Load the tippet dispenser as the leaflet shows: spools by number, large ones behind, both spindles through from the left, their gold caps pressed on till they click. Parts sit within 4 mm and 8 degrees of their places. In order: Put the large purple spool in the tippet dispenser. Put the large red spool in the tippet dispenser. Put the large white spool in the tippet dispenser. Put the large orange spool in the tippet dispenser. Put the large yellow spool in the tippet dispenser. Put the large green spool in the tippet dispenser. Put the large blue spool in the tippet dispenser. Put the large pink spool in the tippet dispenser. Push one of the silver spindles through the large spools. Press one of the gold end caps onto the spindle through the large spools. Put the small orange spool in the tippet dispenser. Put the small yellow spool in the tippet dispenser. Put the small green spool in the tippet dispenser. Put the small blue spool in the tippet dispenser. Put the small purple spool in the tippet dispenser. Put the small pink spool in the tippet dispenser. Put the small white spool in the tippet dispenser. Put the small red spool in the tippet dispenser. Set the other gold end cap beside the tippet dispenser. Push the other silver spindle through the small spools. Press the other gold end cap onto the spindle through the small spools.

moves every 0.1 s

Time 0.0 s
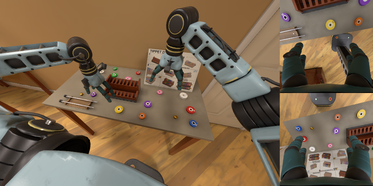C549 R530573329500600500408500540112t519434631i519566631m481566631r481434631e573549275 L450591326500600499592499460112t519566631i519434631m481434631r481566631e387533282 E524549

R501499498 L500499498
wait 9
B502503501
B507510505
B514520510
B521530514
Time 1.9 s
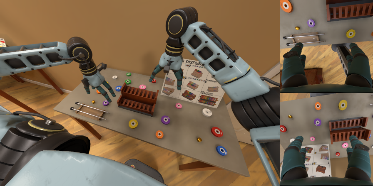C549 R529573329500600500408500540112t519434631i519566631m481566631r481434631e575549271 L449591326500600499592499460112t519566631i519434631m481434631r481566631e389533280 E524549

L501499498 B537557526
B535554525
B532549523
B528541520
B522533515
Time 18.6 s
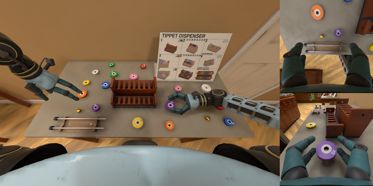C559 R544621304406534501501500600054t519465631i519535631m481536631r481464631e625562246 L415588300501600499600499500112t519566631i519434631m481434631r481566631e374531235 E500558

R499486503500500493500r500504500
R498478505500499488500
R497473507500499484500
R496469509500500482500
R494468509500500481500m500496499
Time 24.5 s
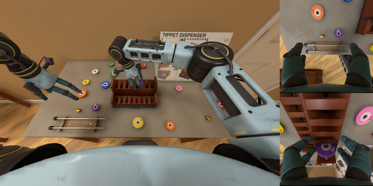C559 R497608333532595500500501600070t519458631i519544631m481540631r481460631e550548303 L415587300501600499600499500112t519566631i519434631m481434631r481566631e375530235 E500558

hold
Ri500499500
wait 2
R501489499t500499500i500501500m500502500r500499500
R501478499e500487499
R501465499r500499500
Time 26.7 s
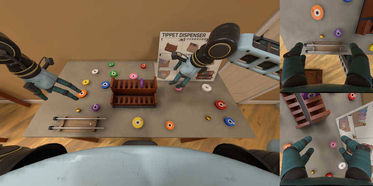C559 R547588325481594530538479590072t519456631i519544631m481544631r481457631e620545265 L415587300501600499600499500112t519566631i519434631m481434631r481566631e374530235 E500558

R559506484509510516500
R557508484509510516500
R556509484509510516500
R555510483509510516500
R555511482510510516500e488506421 Le500500502
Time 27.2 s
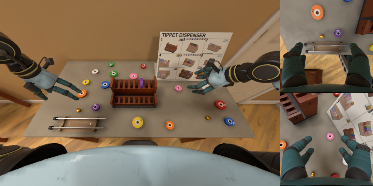C559 R570591319465582545555479581072t519456631i519544631m481544631r481457631e627549228 L414587300501600499600499500112t519566631i519434631m481434631r481566631e374531235 E500558

R555512482510511516500
R555512483510511517500
R556514484509511517500
R556515486509510517500e480521461
R555517487510510516500
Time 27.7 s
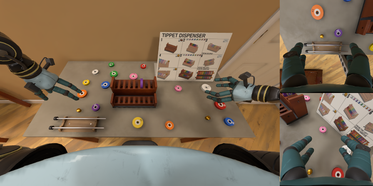C559 R593596313455565562571484568072t519456631i519544631m481544631r481457631e619554203 L415588300501600499600499500112t519566631i519434631m481434631r481566631e374531236 E500558

R554520490510510516500
R553524492509509515500
R552528494508509514500
R549531495507508512500e493535505
R543537496507508512500
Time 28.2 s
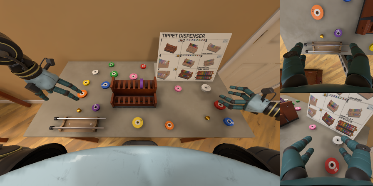C559 R615606310452545575582493557072t519456631i519544631m481544631r481457631e614567199 L414588300501600500600499500112t519566631i519434631m481434631r481566631e374531236 E500558

R536542496507508511500
R523545497505506509500
R511544498503504505500
R502537498501502502500
R498529498
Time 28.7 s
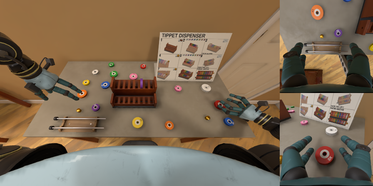C559 R625623310453534581586500550072t519456631i519544631m481544631r481457631e611580204 L414588300501600500600499500112t519566631i519434631m481434631r481566631e374531235 E500558

R498517498
R499508499
hold
hold
hold
hold
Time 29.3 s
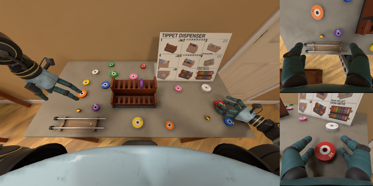C559 R625628309453534581587500550072t519456631i519544631m481544631r481457631e611582205 L414588300501600499600499500112t519566631i519434631m481434631r481566631e374531236 E500558

hold
hold
R499499499
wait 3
R498501499
R497502499t500503500i500496500m500496500r500503500
R496503499t500507500i500491500m500491500r500509500
R497502499t500503500i500496500m500497500r500503500
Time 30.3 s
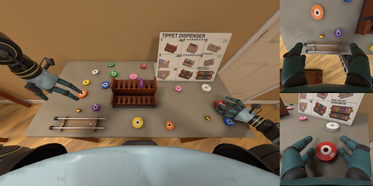C559 R624628309453534581587500550066t519459631i519541631m481541631r481459631e611582205 L414588300501600499600499500112t519566631i519434631m481434631r481566631e374531236 E500558

Rt500508500i500489500m500490500r500510500
Rt500499500i500501500m500502500r500498500
Rt500499500i500501500m500501500r500499500
Rr500497500
Rt500501500i500499500m500499500r500501500
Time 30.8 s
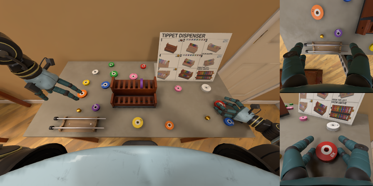C559 R623629309453534581587500550061t519461631i519538631m481538631r481462631e610582205 L414588300501600499600499500112t519566631i519434631m481434631r481566631e374531236 E500558

Rt500507500i500490499m500490499r500510499
Rt500515498i500478496m500478496r500522496
Rt500521495i500468491m500468491r500532491
Rt500497501i500506501m500501500r500499500
Rm500501500r500499500
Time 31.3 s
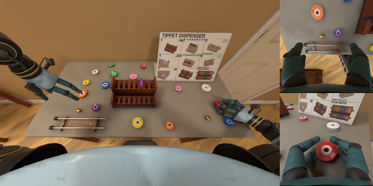C559 R623629309453534581587500550031t519473630i519521629m481535631r481465631e610582205 L414588300501600499600499500112t519566631i519434631m481434631r481566631e374531236 E500558

hold
hold
hold
hold
R500493499m500498500
R500486499
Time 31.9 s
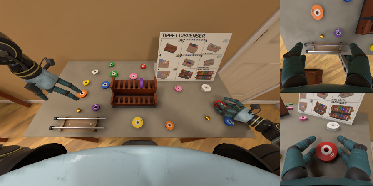C559 R623628309453534581587500550053t519465631i519535631m481536631r481464631e610582205 L414588300501600499600499500112t519566631i519434631m481434631r481566631e374531235 E500558

R500480498
R499479499r500502501
R499485499
hold
R500497499m500497501r500503500
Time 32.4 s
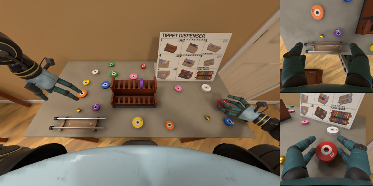C559 R623622309453535581587500550053t519465631i519535631m481536631r481464632e611579202 L414588300501600499600499500112t519566631i519434631m481434631r481566631e374531236 E500558

hold
Rm500497500r500503499
hold
R497494501501499498500
R493483504501498495500r500503499
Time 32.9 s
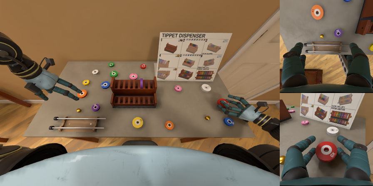C559 R623621309453534581587499550053t519465631i519535631m481536632r481464631e611579202 L414588300501600499600499500112t519566631i519434631m481434631r481566631e374531236 E500558

R484475508502495490500
R473472511503493486500
R465474514505490483500
R462477514505489481500r500504500
R463481513505488480500m500496499
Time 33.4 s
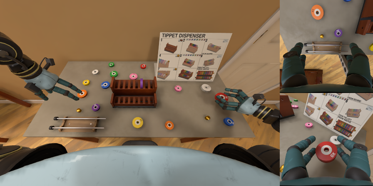C559 R613612314452540578579480558053t519465631i519535631m481536631r481464631e613574201 L414588300500600499600500500112t519566631i519434631m481434631r481566631e374531236 E500558

R464485512505488480500
R465487511505488481500
R466488510505487481500
R467489509505487482500
R468490508505486482500e509491511
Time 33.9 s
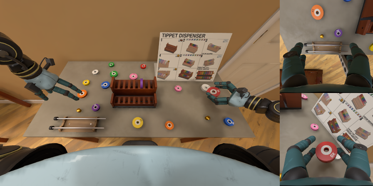C559 R598606318452549573559456568053t519465631i519535631m481535631r481464631e616568203 L414588300500600499600500500112t519566631i519434631m481434631r481566631e374531236 E500558

R469490508505486482500
R470491507505486482500
R470491506505486483500r500505500
R471492506505485483500
R471492506505485483500m500496500
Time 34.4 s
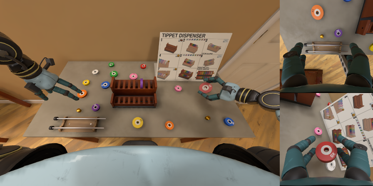C559 R586603321451556567531439573053t519465631i519535631m481535631r481465631e620563209 L414588300500600499600500500112t519566631i519434631m481434631r481566631e374531235 E500558

R472492505505484483500
R472492505505484484500
R472492505505484484500
R472493505505484484500
R472493505505484485500
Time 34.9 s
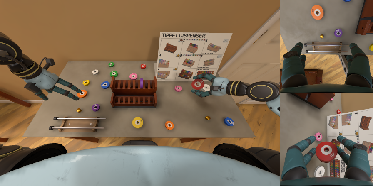C559 R574600324451564560498431572053t519465631i519535631m481536631r481465631e624558218 L414588300500600499600500500112t519566631i519434631m481434631r481566631e374531235 E500558

R473494504505483485500
R473494504505483485500
R473494503505482486500m500495500r500505499
R474494503505482486500
R475494503505482486500
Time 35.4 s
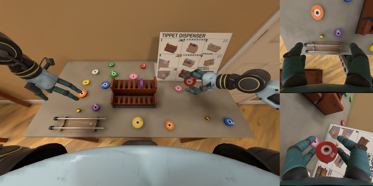C559 R563598326452570552465430563053t519465631i519535631m481535631r481465631e627554230 L414588300500600499600500500112t519566631i519434631m481434631r481566631e374531235 E500558

R475494504505482487500
R475494504505482487500
R474493504505481488500
R473493503505481488500m500495499
R473494503505480488500
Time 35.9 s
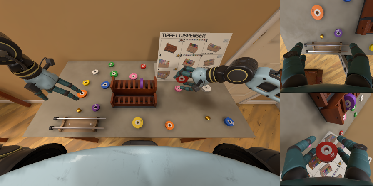C559 R552596327453576544438436545053t519465631i519535631m481535631r481465631e627549244 L415588300500600499600500500112t519566631i519434631m481434631r481566631e374531235 E500558

R474495503505480488500r500505500
R474495502505480489500
R475495502505480489500e490484531
R474494501505480490500 Le500500500
R475494501505480490500
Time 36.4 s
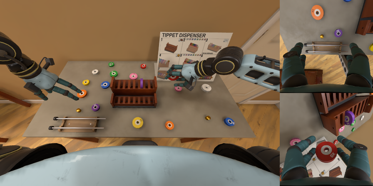C559 R542594329454581536418445519053t519465631i519535631m481535631r481464631e623543257 L415587300500600500600500500112t519566631i519434631m481434631r481566631e374531235 E500558

R474494502505480490500
R474495502505480490500
R474495503504479491500m500495500
R474495503504479492500
R474494503504479492500
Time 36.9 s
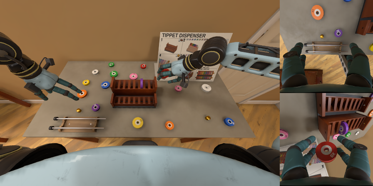C559 R531592330456586528410457490053t519465631i519535631m481535631r481465631e617537270 L415588300500600499600500500112t519566631i519434631m481434631r481566631e374530235 E500558

R474494502505479492500
R474494502505478493500r500506500
R474494501504478493500
R473495502504478494500
R472495501504478494500r500506499
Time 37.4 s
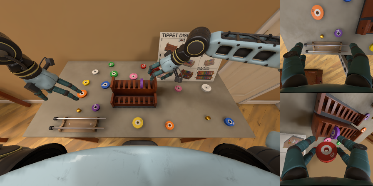C559 R520590331459589519414469460053t519465631i519535631m481535631r481465631e608533280 L415588300500600499600500500112t519566631i519434631m481434631r481566631e374530235 E500558

R471496502505478495500
R471495502505478495500
R470495502505478495500
R470496501504478495500
R470497501504478496500m500494499e469496519
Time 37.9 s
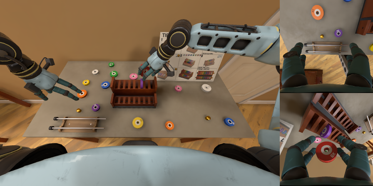C559 R507589332461591512429478433053t519465631i519535631m481535631r481465631e596532290 L415588300501600499600499500112t519566631i519434631m481434631r481566631e375530235 E500558

R469497500504478496500
R468497501505478497500
R466497501505478497500
R465497501504478497500
R463498501504478498500
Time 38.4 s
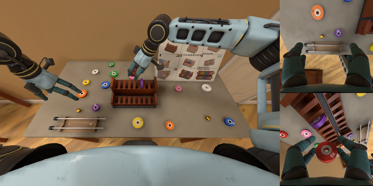C559 R494588333463593504454486412053t519465631i519535631m481535631r481465631e583532297 L415588300501600499600499500112t519566631i519434631m481434631r481566631e375530235 E500558

R461500501505477498500e459504513
R459504501506477499500
R458507501508478500500
R460514500508480500500
R467522500508482501500
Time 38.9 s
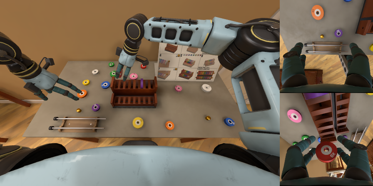C559 R476590334465594500484494401053t519465631i519535631m481535631r481465631e566535302 L415587300501600499600499500112t519566631i519434631m481434631r481566631e375530235 E500558

R477527500506485501500e476514504
R488529501505490501500
R497527500
R501521499502498500500
R502514498
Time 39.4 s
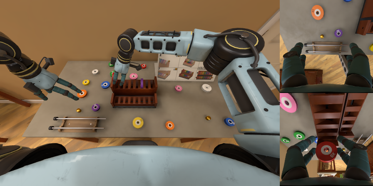C559 R470601334465594500499500400053t519465631i519535631m481535631r481465631e559540303 L415587300501600499600499500112t519566631i519434631m481434631r481566631e375530235 E500558

hold
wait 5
R502499499r500505499
hold
hold
Rm500494500
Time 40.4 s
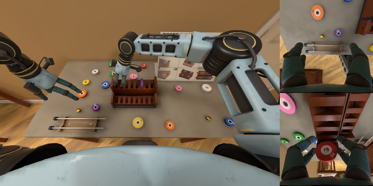C559 R470602334465594501499500400053t519465631i519535631m481535631r481465631e560541303 L415587300501600499600499500112t519566631i519434631m481434631r481566631e375530235 E500558

hold
hold
R501500498500500501500m500494499r500506499
R500502497500499501500
R500504496500499502500
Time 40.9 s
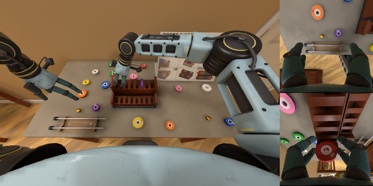C559 R470603334464593500500500400053t519465631i519535631m481535631r481465631e560541303 L415587300501600499600499500112t519566631i519434631m481434631r481566631e375530235 E500558

R500504497500499501500
R500505498r500506500
R501505499
R501505499
R501505499
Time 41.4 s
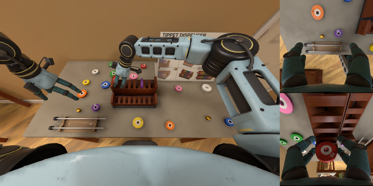C559 R470605333464593500500500400053t519465631i519535631m481535631r481465631e560542303 L415587300501600499600499500112t519566631i519434631m481434631r481566631e375530235 E500558

R501505499
R501505499
R501504499
hold
hold
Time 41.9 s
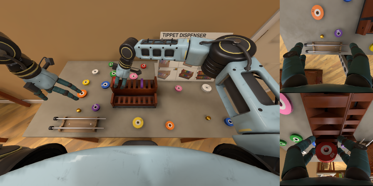C559 R470607333464593500500500400053t519465631i519535631m481535631r481465631e560544303 L415587300501600499600499500112t519566631i519434631m481434631r481566631e375530235 E500558

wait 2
R501500499r500507500
R501501499
R501501499500500497500
R501501498500500494500
R501500498500500492500r500507499
R500500498500500492500
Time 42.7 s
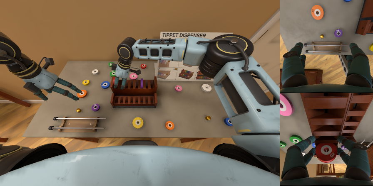C559 R470608333469595500500500400053t519465631i519535631m481535631r481465631e557543303 L415587300501600499600499500112t519566631i519434631m481434631r481566631e375530235 E500558

R500500499500500491500
R500500499500500491500m500494500
R500501499501500491500t500499499
R500501499501500491500m500494500r500506499e480494497
R500501499501500491500
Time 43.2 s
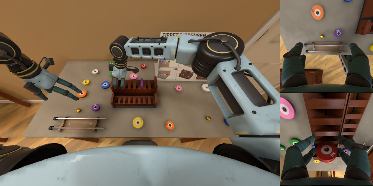C559 R470608333481598500500500400054t519465631i519535631m481536631r481465631e550542303 L415587300501600499600499500112t519566631i519434631m481434631r481566631e375530235 E500558

R501500499500500492500
R501500499500500494500t500500501
hold
R501499499
Rt500501500m500493499
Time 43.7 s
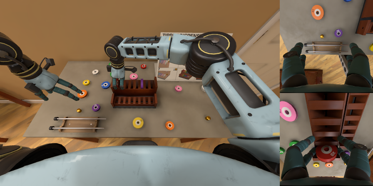C559 R470609333489599500500500400054t519464631i519535631m481536631r481465631e545541302 L415588300501600499600499500112t519566631i519434631m481434631r481566631e375530235 E500558

hold
Rr500505499
Rt500492500i500508500m500502500r500496500
Rm500504500r500495500
Rm500505500r500494500
Rm500505500r500495500
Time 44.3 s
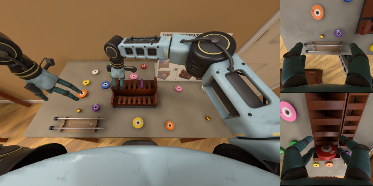C559 R470609333489599500500500400068t519458631i519542631m481538631r481461631e545541302 L415588300501600499600499500112t519566631i519434631m481434631r481566631e375530235 E500558

Rm500505500
hold
hold
Rr500499500
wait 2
R501494499
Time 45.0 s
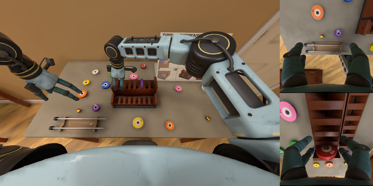C559 R470609333489599500500500400069t519457631i519543631m481543631r481457631e545541302 L415588300501600499600499500112t519566631i519434631m481434631r481566631e375530235 E500558

R502488499
R502477499
R505470499
R520468501501499499500
R538472503503497497500e531480500
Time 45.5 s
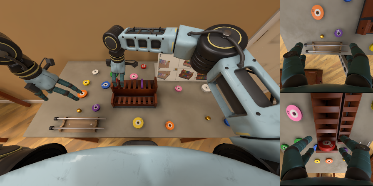C559 R473599334489599501501501400069t519457631i519543631m481543631r481457631e548537302 L415588300501600499600499500112t519566631i519434631m481434631r481566631e375530235 E500558

R554479505505495495500
R563485505506494492500
R565490505507493490500e543482494
R565493504508493488500
R564496504509492486500
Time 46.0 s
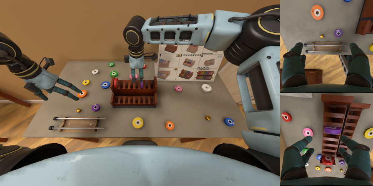C559 R498593336500599511510511401069t519457631i519543631m481543631r481457631e566529300 L415588300501600499600499500112t519566631i519434631m481434631r481566631e375530235 E500558

R565497503509492485500e534485489
R565499504509492483500
R566501503510492482500
R566504503510491481500
R567506503510491480500e528491485
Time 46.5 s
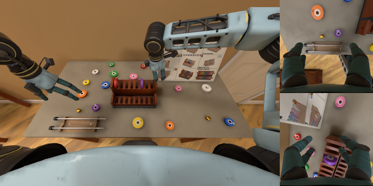C559 R525594339521594526526520406069t519457631i519543631m481543631r481457631e581524295 L415588300501600499600499500112t519566631i519434631m481434631r481566631e375530235 E500558

R567507504509491480500
R567508504509492479500
R565510503509492478500
R565511502509492478500
R563512502508492478500e527516490
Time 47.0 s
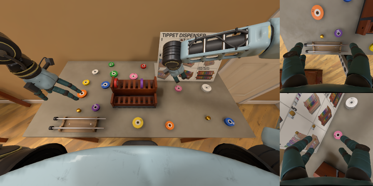C559 R553597341543580542544522413070t519457631i519543631m481543631r481457631e592522289 L415587300501600499600499500112t519566631i519434631m481434631r481566631e375530235 E500558

R563514502508493478500e530524491
R564517502507494478500e533534490
R566519502507494478500e534538485
R565521500506495478500e535543481
R564522499506495478500e534544477
